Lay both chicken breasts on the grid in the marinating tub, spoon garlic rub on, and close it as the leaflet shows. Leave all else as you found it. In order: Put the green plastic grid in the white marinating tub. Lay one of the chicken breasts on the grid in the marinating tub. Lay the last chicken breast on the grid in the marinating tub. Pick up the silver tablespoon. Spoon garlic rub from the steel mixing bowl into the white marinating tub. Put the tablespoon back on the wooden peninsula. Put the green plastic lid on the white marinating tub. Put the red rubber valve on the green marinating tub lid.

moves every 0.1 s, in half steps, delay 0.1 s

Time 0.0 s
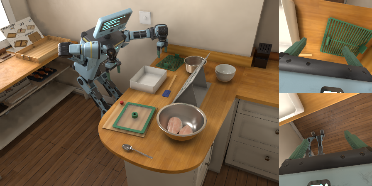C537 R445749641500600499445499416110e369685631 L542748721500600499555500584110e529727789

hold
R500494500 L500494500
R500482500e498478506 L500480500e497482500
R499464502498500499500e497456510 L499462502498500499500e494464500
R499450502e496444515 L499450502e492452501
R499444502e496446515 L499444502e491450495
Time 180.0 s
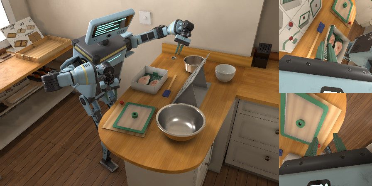C537 R451736554500600500405500469046e380680524 L568716662462577448408465517010e539706741

L581508566508518475500
L582512564508520475500
L582520564508520475500
L582524561506518474500
L582528561505518473500
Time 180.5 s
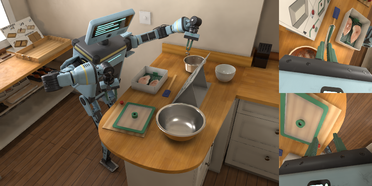C537 R451736554500600500405500469046e380680524 L590719680474588460406486530010e543704735

L574528558506518474500
L546518536506512484500
L517506511
L502502501
L500502500
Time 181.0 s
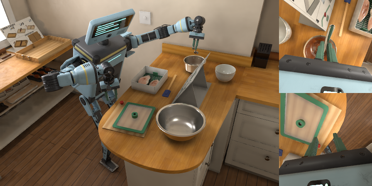C537 R451736554500600500405500469046e380680524 L603723690483592465408498539010e544702730

L498508496497500500500e495498509
L482532472485506506500
L468558452474510512500
L468578454471510515500
L477580468471506512500
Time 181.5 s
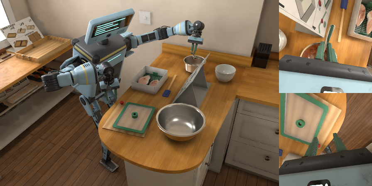C537 R451736554500600500405500469046e380680524 L598732683476586455410498544010e543706734

L489576485474502512500
L500564500478500510500
L511550509490500505500
L517538514505500497500
L520530514520502488500
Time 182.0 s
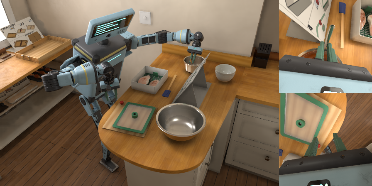C537 R451736554500600500405500469046e380680524 L598750681469575442411498546010e542715736

L520526514529502485500
L523528519533506483500
L528528526533510483500
L530522523531508482500
L528518516534504482500
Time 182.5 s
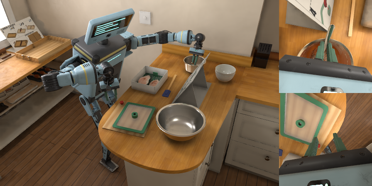C537 R451736553500600500405500469046e380680524 L604756686479591465414499550010e544714732

L517504504532502480500
L506490492532502480500
L496484489531500482500
L493476484531498482500
L497462476529490485500
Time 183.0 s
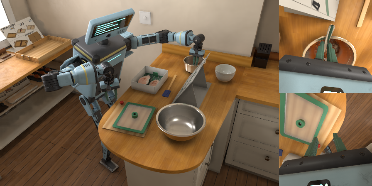C537 R451736554500600500405500469046e380680524 L607756686496600496414499551010e545712729

L496444468524482487500
L475442461518474491500
L449446455510468495500e504476485
L428460452504468498500e499480502
L412472452501468498500e498478506
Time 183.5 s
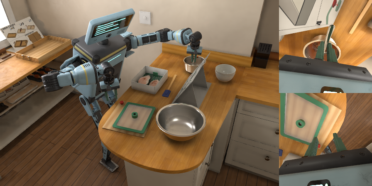C537 R451736553500600500405500469046e380680524 L599742676504599513405500530010e547706724

L405482451500468500500e495474509
L404482450499468502500e496466502
L404492450499466504500e498474496
L404492450499466502500e501480490
L402498449499468502500
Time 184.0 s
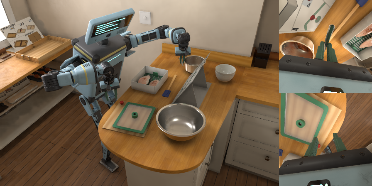C537 R451736553500600500405500469046e380679524 L573737662500599514400500499010e546699725

L402500449499468502500
L402504449499468502500
L402508449499468502500
L403512447499468502500
L403518447500466503500e507490454
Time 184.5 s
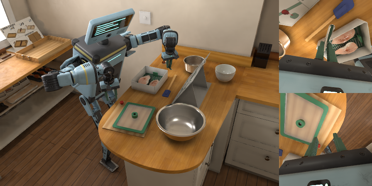C537 R451736554500600500405500469046e380680524 L547738649496599513405500469010e547698719

L404524450499466504500
L407526452497468503500
L414530456489476504500
L426530466478482508500
L452522483469494508500
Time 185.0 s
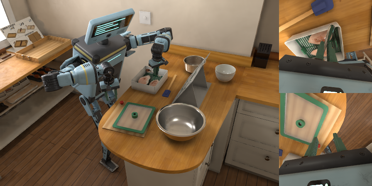C537 R451736553500600500405500469046e380680524 L522745636491599506417496445010e549697707

L476514498467504508500
L490508505464510509500
L494504508465514510500
L492500509467516511500
L492498509468516513500
